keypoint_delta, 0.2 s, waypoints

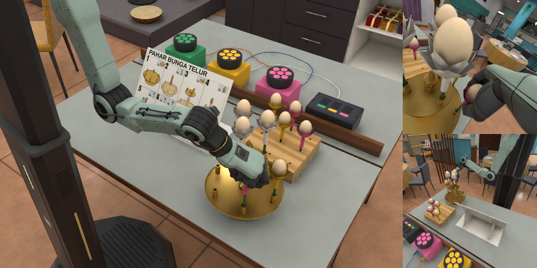R 127 831 758, 4 98 18, 96 1 -28, 27, tips 19 33 147, 31 81 149, 8 79 148, -13 51 68. Base. Camera 1060, 0 66 75, 100 0 0

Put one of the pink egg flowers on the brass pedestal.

R500500500515500496486499504t500501500i500499500m500501500r500499500 B500500500
